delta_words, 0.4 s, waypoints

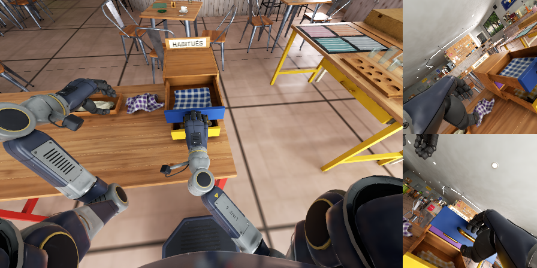R -40 446 369, -8 53 84, -6 -85 53, 36, tips 15 21 125, 21 73 126, 4 72 126, -13 73 122, -28 75 109. L -303 339 370, 13 87 48, -22 49 -84, 40, tips 15 -19 124, 21 -74 125, 4 -74 125, -12 -75 122, -28 -77 109. Base. Head -6 54. Camera 662, 0 81 58, 100 0 0

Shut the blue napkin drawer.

R down 2 away 2 tipaway 0 open 1t500499500i500501500m500501500r500500500l501501500 L right 1 open 1t500500500i500500500m500500500r500500500l500499500 B500499500 E503500
